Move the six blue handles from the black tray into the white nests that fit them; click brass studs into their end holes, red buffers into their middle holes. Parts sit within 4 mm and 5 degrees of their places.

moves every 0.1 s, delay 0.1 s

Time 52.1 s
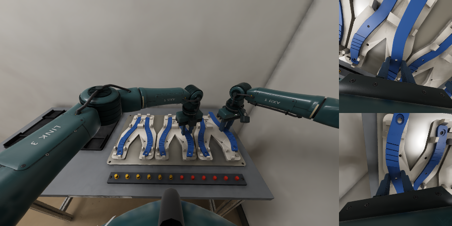C538 R575609350500600500405500468029e616541288 L525609345500600499595500532029e462542308

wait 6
R499500500 L499500500
hold
hold
hold
R501503500 L501503506
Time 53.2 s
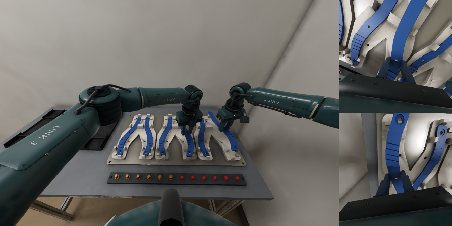C538 R575609350500600500405500468029e616542288 L525609345500600499595500532029e462542308

R502508501500501500500 L502507512
R503514501 L502514515501501500500
R503518500500501500500 L503517517
R502516499500501500500 L502516511
R501513500 L501513504
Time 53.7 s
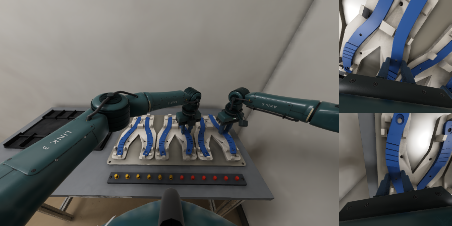C538 R576615350500600499405500470029e615544288 L525615352500600500595500531029e467546306

R500512500 L500511501
R500511500 L500510501
R500508500 L500508500
R499505500 L500505500
L500502500
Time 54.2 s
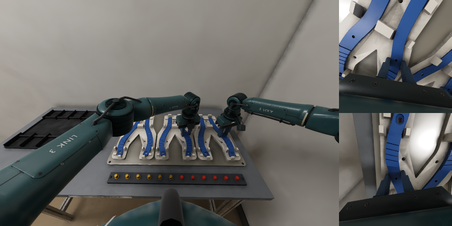C538 R576621350500600499405500469029e615547288 L525621352500600500595500532029e469550306

hold
hold
R499501501500501500516 L500501500500501500516
hold
hold
hold
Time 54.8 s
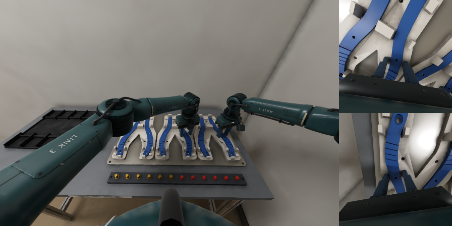C538 R576621350500600500405500470043e615547289 L525621352500600500595500531045e469550306

hold
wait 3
R501496499 L501496500
R501490499 L501490500
R500479500 L500480500
R498473499500498500500 L498474499
